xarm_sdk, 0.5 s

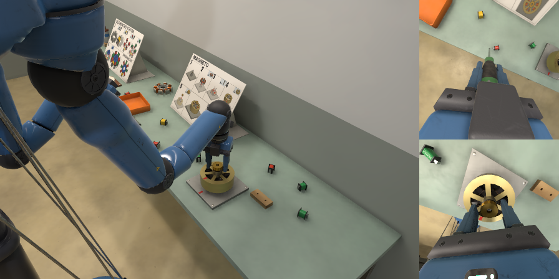R 544 -153 103, 0 0 -100, 38 -93 0, 51. L 448 242 242, 52 0 -85, 0 -100 0, 30. Base. Camera -134 -668 836, 63 51 -59, 64 -77 1
right.set_servo_cartesian([543.8, -152.8, 102.7, 179.9, 0.2, 22.3])
right.set_gripper_position(463)
left.set_servo_cartesian([448.5, 242.1, 241.9, 179.8, -31.6, -0.1])
left.set_gripper_position(272)
base.move(0.0, 0.0, 0.0)

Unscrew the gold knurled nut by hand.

right.set_servo_cartesian([543.6, -152.4, 104.0, 180.0, 0.2, 22.4])
right.set_gripper_position(0)
left.set_servo_cartesian([448.5, 242.2, 242.0, 179.8, -31.6, -0.1])
left.set_gripper_position(3)
base.move(0.0, 0.1, 0.0)
